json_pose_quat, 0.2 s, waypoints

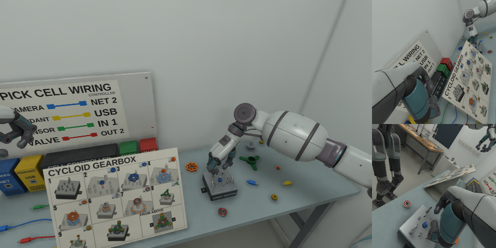R 546 -388 971, 0 0 -100, -6 100 0, 8, tips 24 38 133, 26 79 136, 9 54 93. L 643 217 1228, 0 0 -100, -65 76 0, 8, tips 24 -38 133, 26 -79 136, 9 -54 93. Base. Camera 129 -38 1553, 75 -35 -56, -42 -91 0
{"right": {"position": [0.546, -0.388, 0.971], "rotation": [0.002, 0.029, -1.000, -0.001], "gripper": 0.008, "thumb": [0.024, 0.038, 0.133], "index": [0.026, 0.079, 0.136], "middle": [0.009, 0.054, 0.093]}, "left": {"position": [0.643, 0.217, 1.228], "rotation": [0.001, 0.345, -0.938, 0.000], "gripper": 0.008, "thumb": [0.024, -0.038, 0.133], "index": [0.026, -0.079, 0.136], "middle": [0.009, -0.054, 0.093]}, "base": [0.000, 0.000, 0.000]}

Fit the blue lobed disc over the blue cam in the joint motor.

{"right": {"position": [0.550, -0.393, 0.993], "rotation": [0.002, 0.007, -1.000, -0.001], "gripper": 0.018, "thumb": [0.024, 0.030, 0.133], "index": [0.025, 0.087, 0.136]}, "left": {"index": [0.026, -0.078, 0.136], "middle": [0.009, -0.055, 0.092]}}
